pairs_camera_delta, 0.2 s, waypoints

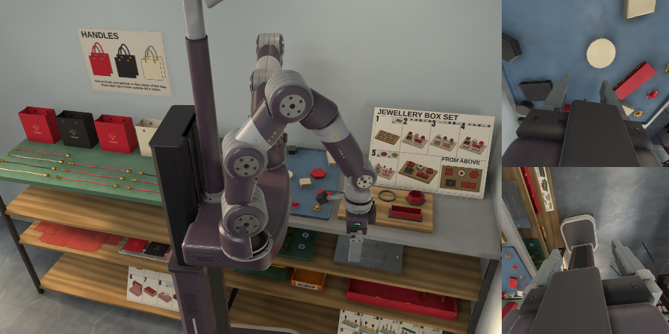R 268 198 1222, 5 82 57, -15 57 -81, 94. L 101 -36 1890, 6 83 56, -32 55 -77, 59. Base. Camera 1122, -6 -82 -57

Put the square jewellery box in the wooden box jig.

R: position x=+0 y=+0 z=+0 | L: position x=-43 y=-11 z=+22 rotation rx=+0.2 ry=-0.3 rz=+0.3 | base forward=+0 left=+0 turn_left=+0.0
